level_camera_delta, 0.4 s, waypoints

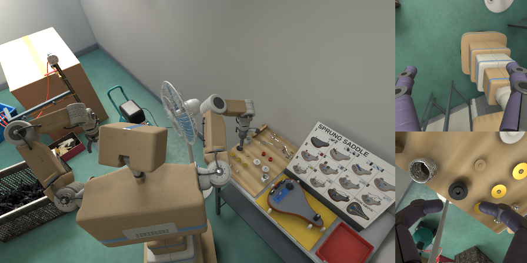R 182 1126 820, 0 100 -1, -22 -1 -98, 46, tips 0 -31 130, 0 31 131. L -529 939 682, 0 100 0, 99 0 13, 126, tips 0 75 146, 0 -74 147. Base. Camera 1203, -5 77 63, 100 7 0

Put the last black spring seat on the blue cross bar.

R495537507501492500501t500500500i500500500 L500500500 B500500500
